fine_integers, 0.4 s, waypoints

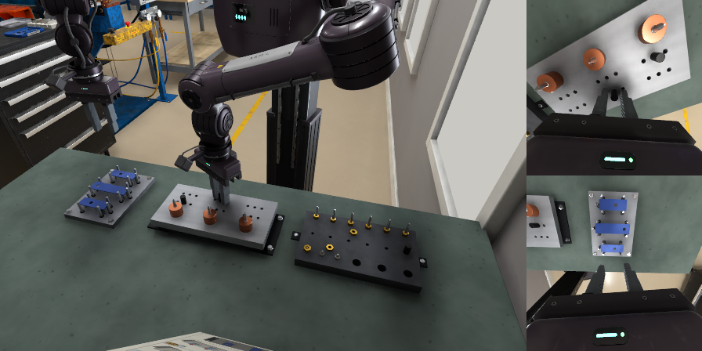R 403 -284 183, 0 0 -100, 34 -94 0, 34. L 365 23 56, 0 0 -100, -29 -96 0, 22. Base. Camera 824 395 571, -69 -38 -61, -49 87 0
40278,-28376,18301,-30936,-5414,23,3427,36524,2310,5624,-31071,4558,3,2164,0,0,0

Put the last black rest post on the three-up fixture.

40291,-28377,18286,-30949,-5416,27,3427,36487,2846,9632,-31075,4561,18,2164,-11,11,0
